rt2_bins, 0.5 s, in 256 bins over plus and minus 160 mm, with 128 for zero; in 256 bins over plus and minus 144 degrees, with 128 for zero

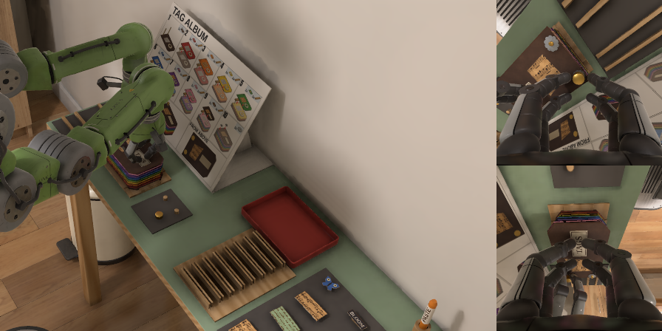R 494 126 81, -2 26 -96, -100 -7 0, 7, tips 19 -12 146, 18 11 146, -18 12 147, -18 -12 147. L 532 216 76, 0 0 -100, 58 82 0, 24, tips 18 20 146, 18 -20 146, -18 -20 147, -18 20 147. Base. Camera -11 -1001 1239, 43 58 -70, 84 -53 8

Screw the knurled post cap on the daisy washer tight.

0 127 128 126 128 128 128 239 128 128 128 128 129 128 128 128 128 128 128 128 131 133 128 128 128 148 225 128 124 128 128 131 128 128 132 128 128 124 128 128 128 128
